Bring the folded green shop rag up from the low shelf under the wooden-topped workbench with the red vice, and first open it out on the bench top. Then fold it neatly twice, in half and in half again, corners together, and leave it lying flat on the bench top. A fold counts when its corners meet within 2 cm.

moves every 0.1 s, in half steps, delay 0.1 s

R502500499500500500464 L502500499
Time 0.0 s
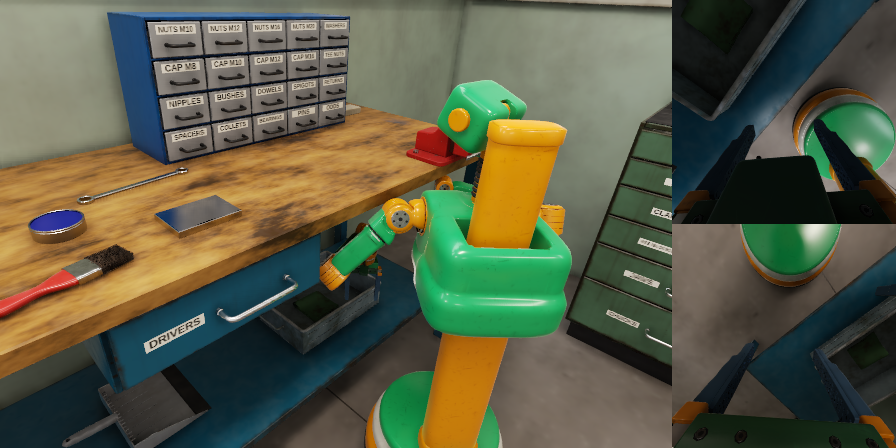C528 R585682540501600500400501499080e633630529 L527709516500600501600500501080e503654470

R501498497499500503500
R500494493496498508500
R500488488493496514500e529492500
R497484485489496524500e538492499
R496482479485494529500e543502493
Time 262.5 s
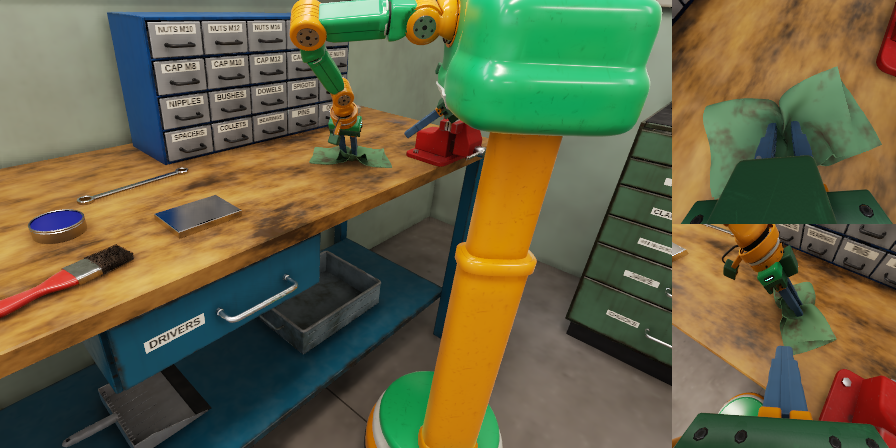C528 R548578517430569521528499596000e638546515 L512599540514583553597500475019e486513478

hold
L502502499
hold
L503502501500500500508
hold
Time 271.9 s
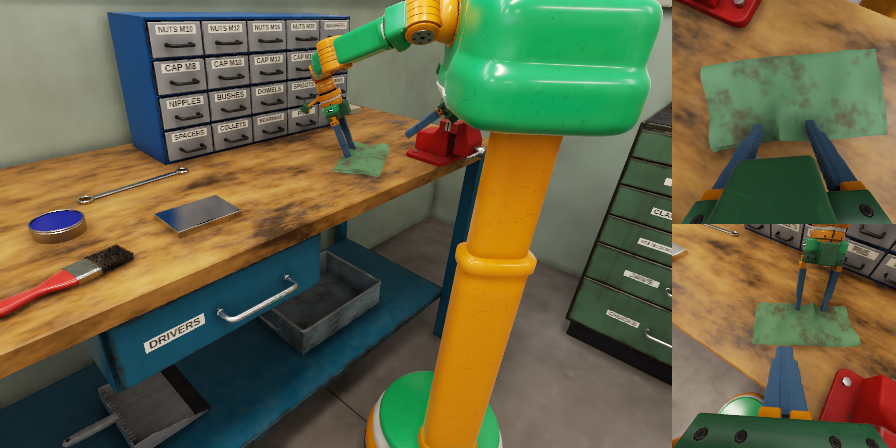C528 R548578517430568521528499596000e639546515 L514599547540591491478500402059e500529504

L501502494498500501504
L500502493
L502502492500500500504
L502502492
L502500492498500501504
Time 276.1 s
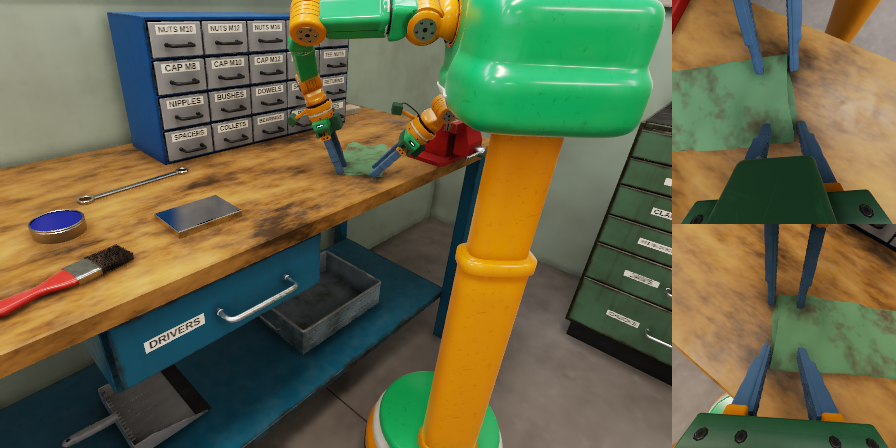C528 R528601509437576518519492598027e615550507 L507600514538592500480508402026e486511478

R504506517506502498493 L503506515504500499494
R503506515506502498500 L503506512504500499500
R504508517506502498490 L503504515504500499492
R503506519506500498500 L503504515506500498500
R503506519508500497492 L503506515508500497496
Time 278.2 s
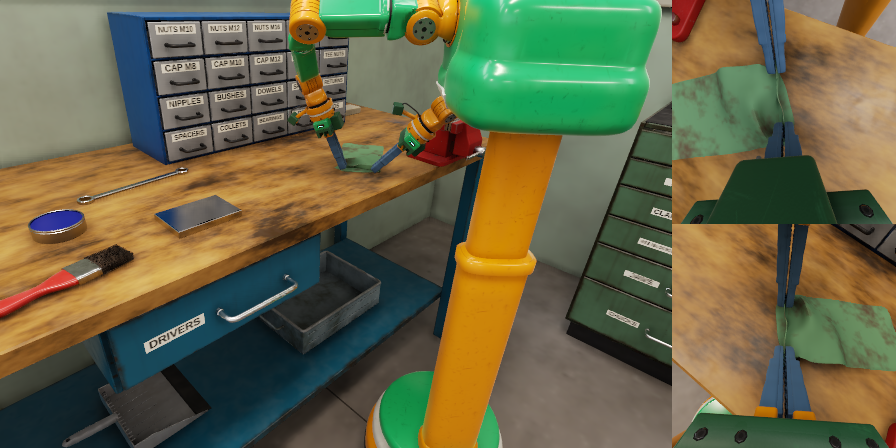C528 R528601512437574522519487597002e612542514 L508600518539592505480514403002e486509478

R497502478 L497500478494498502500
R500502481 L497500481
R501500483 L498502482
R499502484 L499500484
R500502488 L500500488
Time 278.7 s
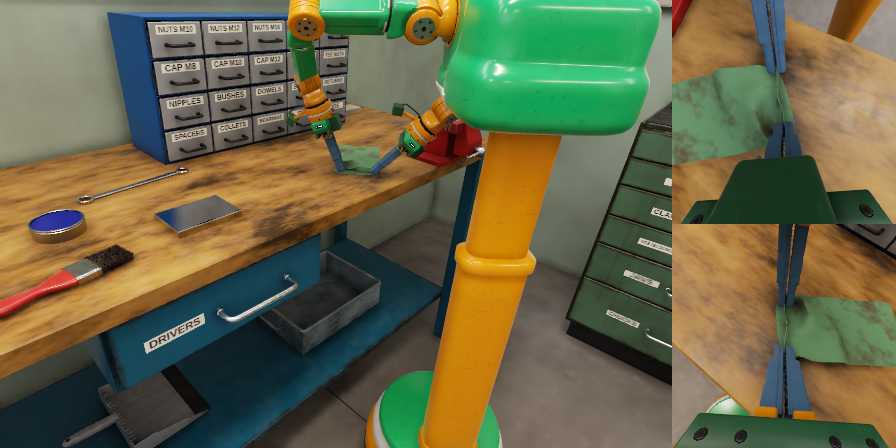C528 R527601508436574519519491598002e612543513 L507600513539592502481510402002e486507477

hold
R502502496
hold
hold
Re484474515
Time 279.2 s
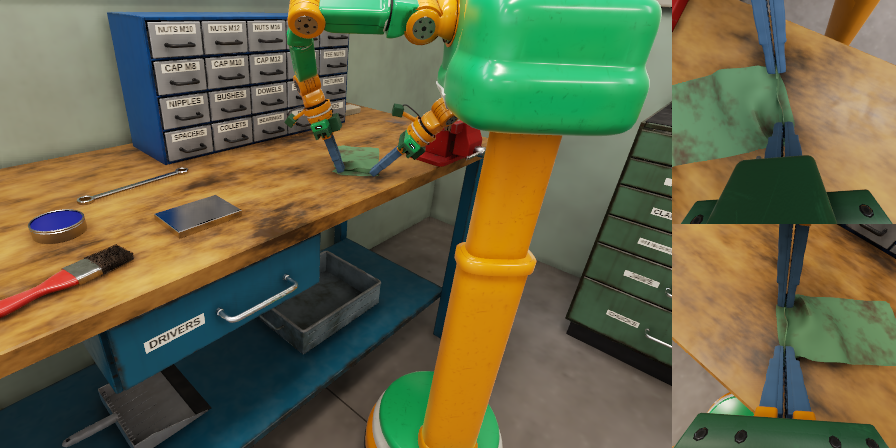C528 R527601506436574519519491598002e611543512 L507600511538592502481510402002e486507476

L501500497500500500510
L501498497500500500508
L501496494500500500504
L501492494
L501484494498500501503
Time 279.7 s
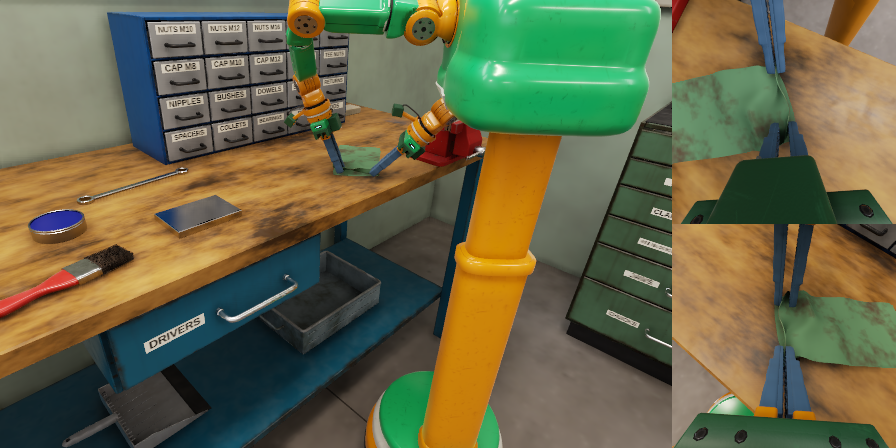C528 R527601506436574519518491598002e610540515 L506599511539592502481510402015e486506476

L502476496497500502500
L502470503494498502512
L505466511491496501500
L506468520491496501512
L510474529493498500500
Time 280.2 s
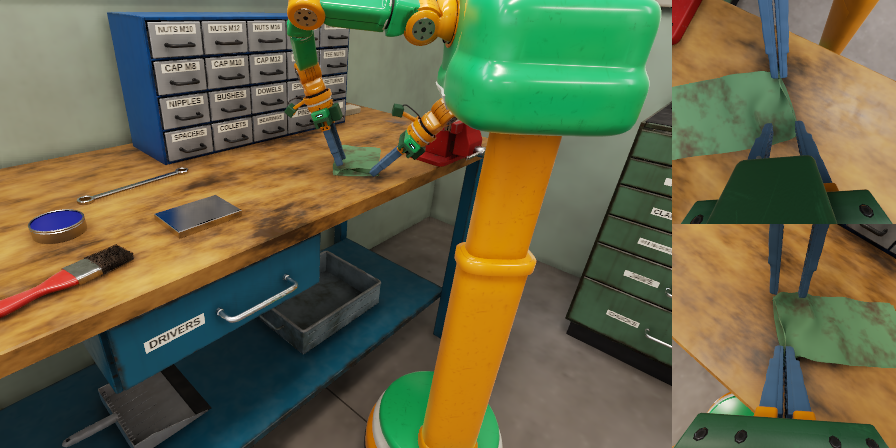C528 R527601506436574519518491598002e610540515 L506593511537593498482505402030e486503475

L508484526496498501500
L506494513
hold
hold
hold
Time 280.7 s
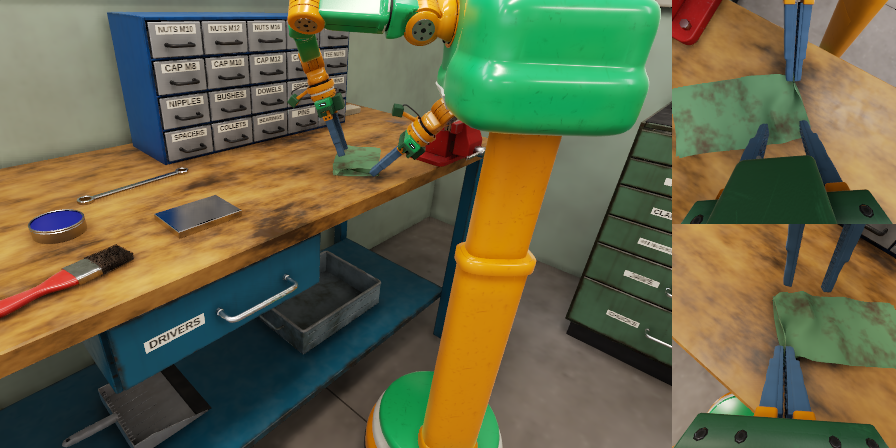C528 R527601506436574519518491598002e610540515 L508589516537593495484502401042e486505477

R502500499500500500510
R502498499498500501512
R503494498497498499500
R503488498496496501508
R502478499494494502500
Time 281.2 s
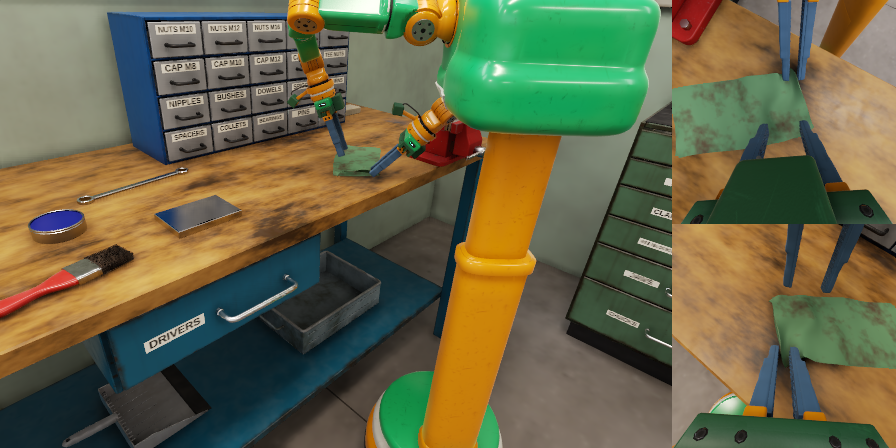C528 R527600506436575517518492598022e610540515 L507589516537593495484502401042e486505477

R502472499492494503518
R504470502489492502500
R503470505491492501500
R501480502494496502500
R502494499498498501500
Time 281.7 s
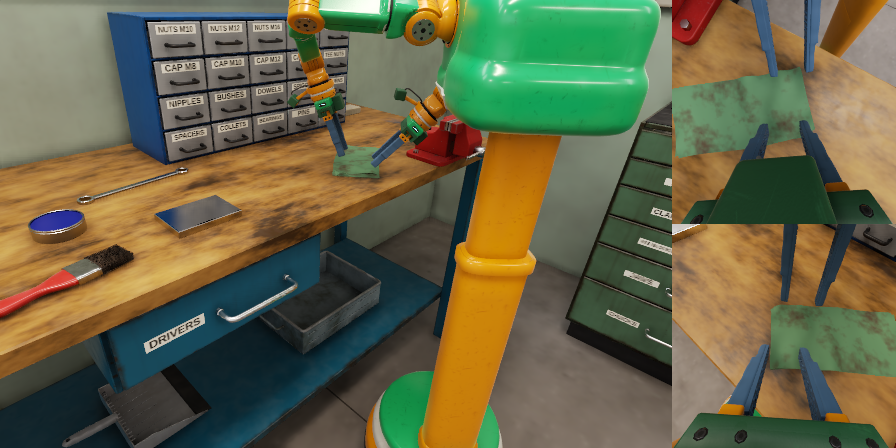C528 R527593507434575508512500599040e612534520 L508589516537593495484502401042e486505477

hold
hold
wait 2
R503502498
hold
hold
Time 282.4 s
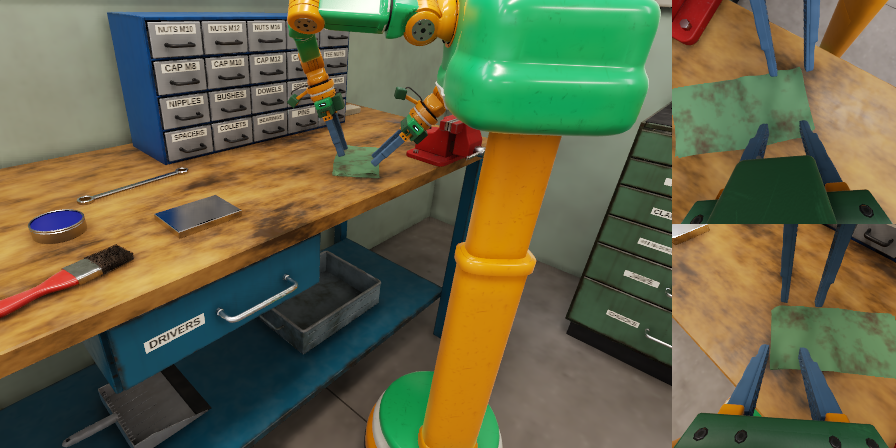C528 R527593507434575507511501599040e613534521 L508589516537593495484502401042e486505477

R502500499
hold
R502500499500500500497 L502500496500500500510
R503502501 L502504492501498504500
R504506502501496502500 L503510483502496511500
R502512503501494502500 L504518473505492518500
R502516503500494500500 L505524468505488523500
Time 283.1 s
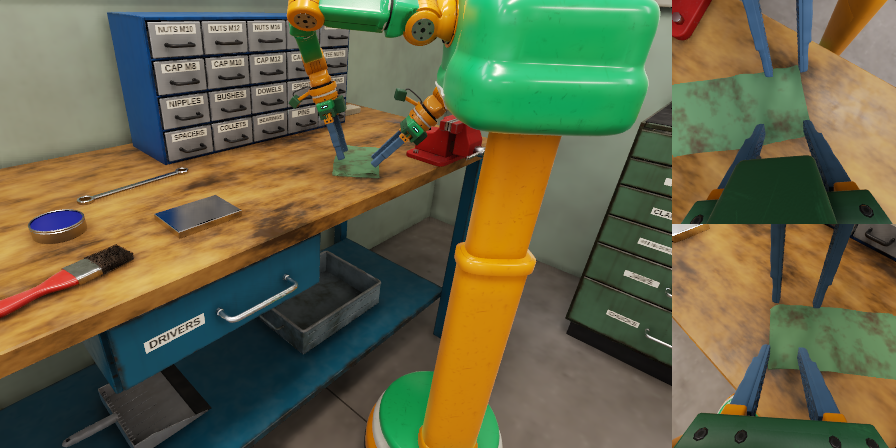C528 R527594508433574506509500600037e613534521 L507591514532595497486502401052e486504476

R502518503500496500500 L507528471505490518500
R502518503501496502500e503516491 L508530480504492514500
R503516501e505520489 L507524488503494508500
R503510498e502516492 L506514494501496504500
R503504498e499508496 L504506495
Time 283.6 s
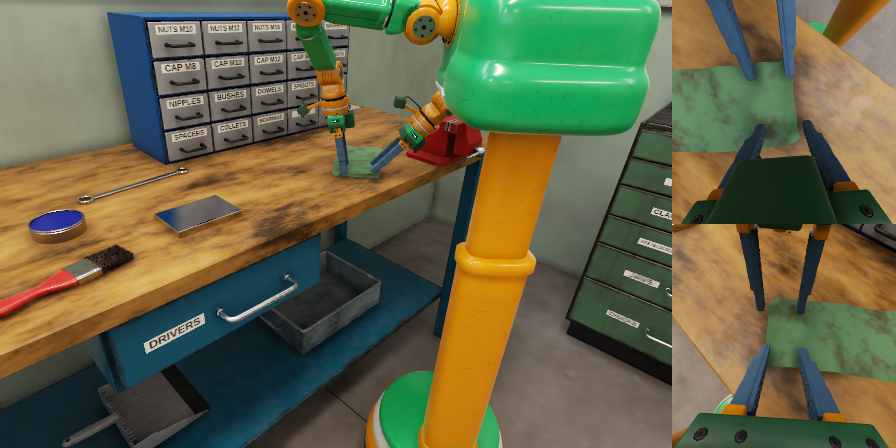C528 R527599509433574504506500600037e614536519 L509598509519598503494504400052e487501475

hold
L503500498
hold
R502500499
hold
R502502499 L503502498
R503508498 L503508498
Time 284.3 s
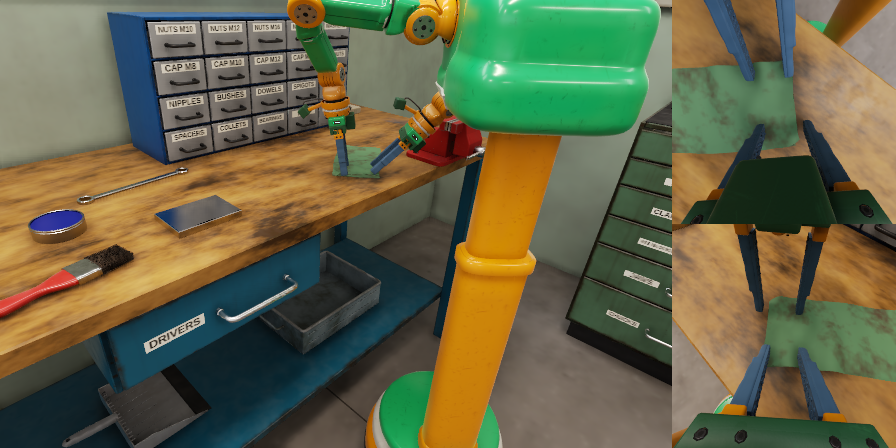C528 R527599509433574504506500600037e614537519 L509598509518598503494504400052e487502475

R502512496 L503510498
R501510497 L501510497
R502508499 L501508497
L502506499
hold
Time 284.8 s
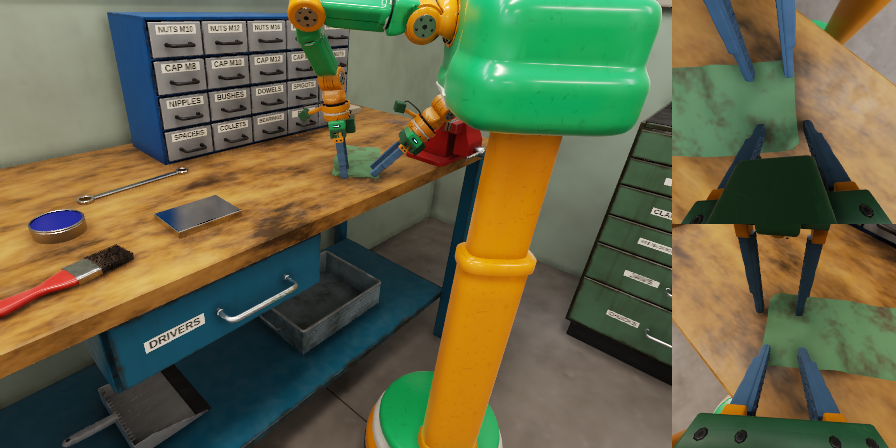C528 R527601509432573504506500600037e614539518 L509601509518598503494504400052e486504476

R502504499 L497504499
L494504499
R503504501501500497500 L492502498
L490502499
L490504499
